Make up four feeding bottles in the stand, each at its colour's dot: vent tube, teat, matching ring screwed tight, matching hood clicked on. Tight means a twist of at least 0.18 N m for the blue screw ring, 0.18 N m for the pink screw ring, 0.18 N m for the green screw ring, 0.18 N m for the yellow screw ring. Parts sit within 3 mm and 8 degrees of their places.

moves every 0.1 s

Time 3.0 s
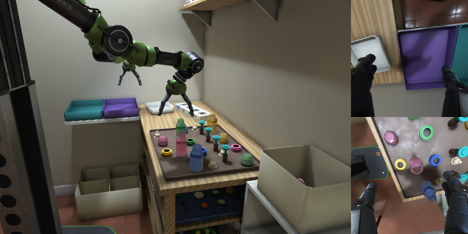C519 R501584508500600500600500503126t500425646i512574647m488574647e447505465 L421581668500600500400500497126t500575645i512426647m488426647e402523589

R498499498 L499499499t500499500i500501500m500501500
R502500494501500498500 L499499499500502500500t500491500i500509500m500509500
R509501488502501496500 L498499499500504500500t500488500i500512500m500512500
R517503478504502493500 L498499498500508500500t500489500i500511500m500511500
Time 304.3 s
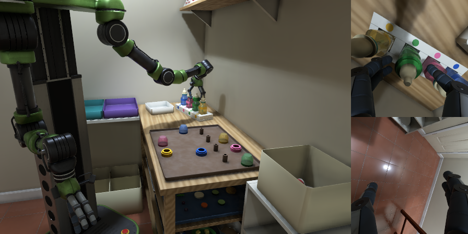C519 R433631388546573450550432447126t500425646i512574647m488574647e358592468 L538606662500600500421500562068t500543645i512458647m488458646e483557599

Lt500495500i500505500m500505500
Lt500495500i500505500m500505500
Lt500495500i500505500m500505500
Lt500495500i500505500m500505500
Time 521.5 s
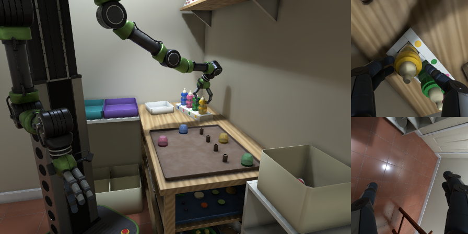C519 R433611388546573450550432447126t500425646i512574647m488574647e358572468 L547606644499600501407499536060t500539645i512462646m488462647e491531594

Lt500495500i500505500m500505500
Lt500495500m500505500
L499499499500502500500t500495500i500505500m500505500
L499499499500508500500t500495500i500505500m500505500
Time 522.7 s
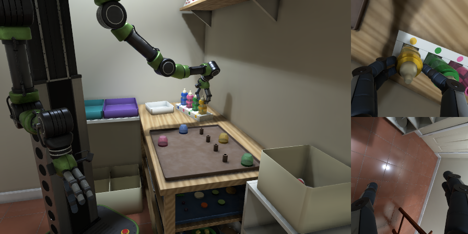C519 R433611388546573450550432447126t500425646i512574647m488574647e358572468 L548606644500600500435500576046t500531645i512467646m488470646e484543588

L499499500500524500500
L499499500501524500500i500509499
L499498500501524500500
L499499501501524500500
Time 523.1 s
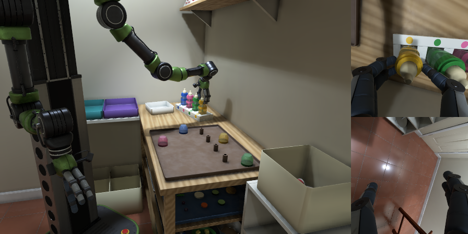C519 R433611388546573450550432447126t500425646i512574647m488574647e358572468 L548606644500600500458500591045t500531645i512467646m488470646e480548586

L499499501500524499500
L498499501500524499500
L498499500500523499500
L499499500500497500500
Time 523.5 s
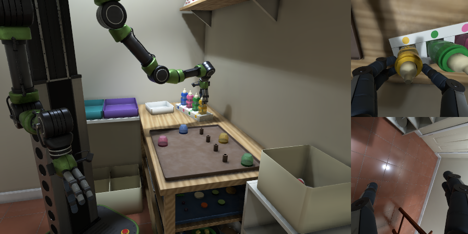C519 R433611388546573450550432446126t500425646i512574647m488574647e358572468 L548606644500600500484500599046t500531645i512467647m488470646e475552584

hold
hold
hold
hold
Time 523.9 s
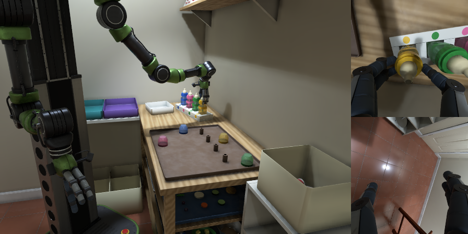C519 R433611388546573450550432447126t500425646i512574647m488574647e358572468 L548606644500600500475500597045t500531645i512467647m488470646e477550585

Lt500488498i500511498m500509499
L498499499t500483495i500515496m500513497
L498500499t500482495i500516496m500514497
L498501500500502500500i500517496m500515496
L498502500500503500500t500482495
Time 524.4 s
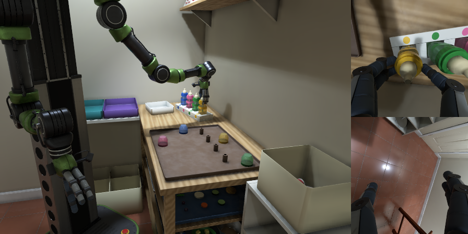C519 R433611388546573450550432447126t500425646i512574647m488574647e358572468 L548606644500600500475500597044t500530645i512467646m488470646e477550584

L498502500500504500500
L498501500500505500500
L498501500500505500500
L498501500500505500500
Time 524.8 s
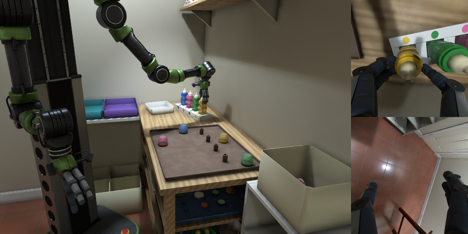C519 R433611388546573450550432446126t500425646i512574647m488574647e358572468 L548606644500600500480500598044t500530645i512467646m488470646e476551584

L498501500500505500500
L498501500500506500500
hold
L499499500500499500500
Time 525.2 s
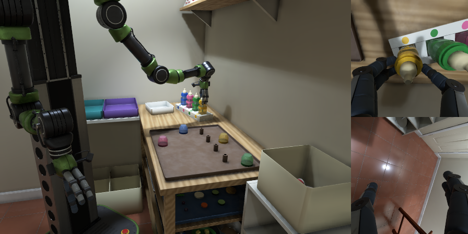C519 R433611388546573450550432447126t500425646i512574647m488574647e358572468 L548606644500600500485500599044t500530645i512467646m488470646e476552584

hold
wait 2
L498499500
hold
L498499500500501500500
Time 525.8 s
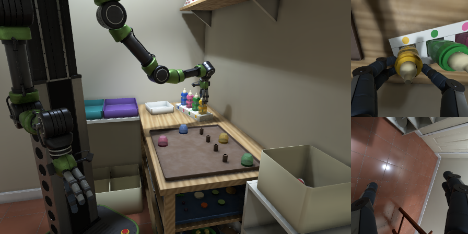C519 R433611388546573450550432447126t500425646i512574647m488574647e358572468 L548606644500600500483500599044t500530645i512467646m488470646e476551584

L498499500500502500500
hold
L498499500500503500500
hold
